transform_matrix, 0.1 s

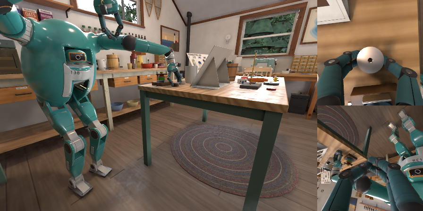R 481 -47 1063, -20 50 -84, -82 -56 -13, 0, tips 0 -3 145, 12 3 146, -12 3 146. L 619 396 804, 29 -12 -95, -42 -91 -2, 48, tips 0 34 146, 12 -31 147, -12 -32 147. Base. Camera 945 -552 936, -43 86 -29, 90 44 -2
right matrix: 0.538 -0.819 -0.202 0.481 -0.663 -0.559 0.498 -0.047 -0.520 -0.134 -0.843 1.063; gripper: 0.000; thumb: 0.000 -0.003 0.145; index: 0.012 0.003 0.146; middle: -0.012 0.003 0.146
left matrix: 0.861 -0.419 0.289 0.619 -0.403 -0.908 -0.115 0.396 0.311 -0.017 -0.950 0.804; gripper: 0.048; thumb: 0.000 0.034 0.146; index: 0.012 -0.031 0.147; middle: -0.012 -0.032 0.147
base: 0.000 0.000 0.000

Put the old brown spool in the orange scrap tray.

right thumb: 0.000 -0.001 0.143; index: 0.012 0.001 0.145; middle: -0.012 0.000 0.145
left gripper: 0.032; thumb: 0.000 0.023 0.143; index: 0.012 -0.024 0.145; middle: -0.012 -0.024 0.145
